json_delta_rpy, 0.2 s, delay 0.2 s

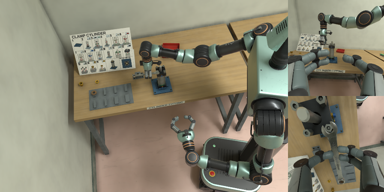R 665 -199 1025, -1 0 -100, -18 98 0, 9, tips 0 -14 129, 12 11 130, -12 13 131. L 423 96 1080, 37 -92 11, -93 -37 0, 29, tips 0 24 129, 12 -23 131, -12 -23 131. Base. Camera 371 761 2317, 19 -52 -84, -97 -21 -9

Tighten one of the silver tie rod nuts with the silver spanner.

{"right": {"position": {"x": -0.9, "y": 1.2, "z": -0.5}, "rotation": {"roll": 0.0, "pitch": 0.1, "yaw": 2.6}, "grip": 0.00}}
